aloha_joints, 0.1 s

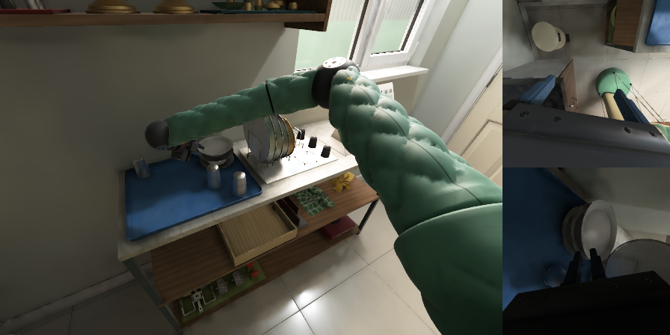R joints 100 13 -110 96 -122 96 33, 845 46 129, 57 -45 -68, 54 -42 73, 15. L joints 92 97 -68 132 -74 108 -142, 444 530 309, 0 0 -100, 0 -100 0, 110. Torso joints 639. Base. Camera 146 -11 571, 77 -17 -62, -21 -98 1
[1.605, 1.691, -1.186, 2.306, -1.291, 1.879, -2.484, 1.00, 1.745, 0.222, -1.917, 1.673, -2.134, 1.683, 0.576, 0.14, 0.639, 0.000, 0.000, 0.000]

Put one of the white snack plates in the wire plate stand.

[1.605, 1.692, -1.186, 2.307, -1.291, 1.879, -2.484, 1.00, 1.736, 0.219, -1.923, 1.665, -2.144, 1.674, 0.577, 0.14, 0.639, 0.000, 0.000, 0.001]
